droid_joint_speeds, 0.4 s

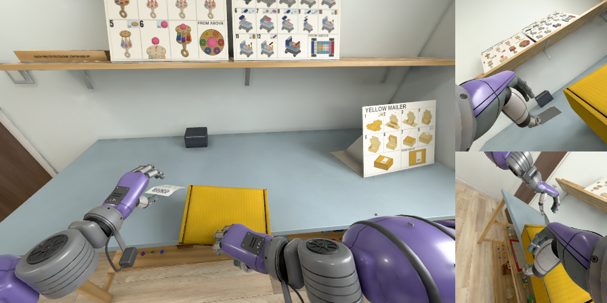R joints 100 53 -104 146 12 -47 57, 344 -3 60, 20 22 -95, 50 82 29, 31, tips 14 24 124, 21 70 125, 4 70 125, -13 60 119. L joints 33 69 -29 141 -23 -48 82, 489 202 143, 70 -11 -71, -70 11 -71, 42, tips 15 -18 125, 21 -75 125, 4 -75 125, -12 -76 122. Torso joints 362. Base. Head 0 36. Camera 193 0 478, 81 0 -58, 0 -100 0

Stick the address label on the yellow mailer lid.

[0.00, 0.00, 0.00, 0.00, 0.00, 0.00, 0.00, 0.67, 0.000, 0.000, 0.000, 0.000, 0.000, 0.000, -0.002, 0.003, 0.002, 0.002, 0.024, 0.004, 0.00, 0.00, 0.00, 0.00, 0.00, 0.00, 0.00, 0.57, 0.000, -0.002, -0.003, 0.000, 0.000, 0.000, 0.000, 0.000, 0.000, 0.000, 0.000, 0.000, 0.000, 0.000, 0.000, 0.000, 0.00, 0.00]
